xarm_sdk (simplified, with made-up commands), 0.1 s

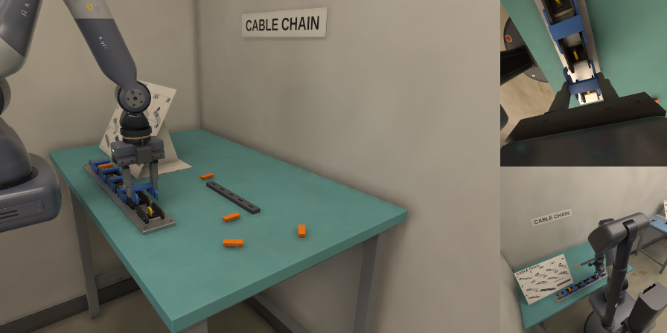R 345 -58 70, 0 0 -100, 100 0 0, 51. Base. Camera 74 -864 414, 56 76 -33, 81 -59 1
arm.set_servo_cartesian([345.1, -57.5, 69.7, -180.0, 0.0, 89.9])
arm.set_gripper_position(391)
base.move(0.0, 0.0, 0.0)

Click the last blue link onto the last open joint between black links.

arm.set_servo_cartesian([345.5, -58.3, 67.4, -180.0, 0.0, 89.9])
arm.set_gripper_position(316)
base.move(-0.2, -0.3, 0.0)
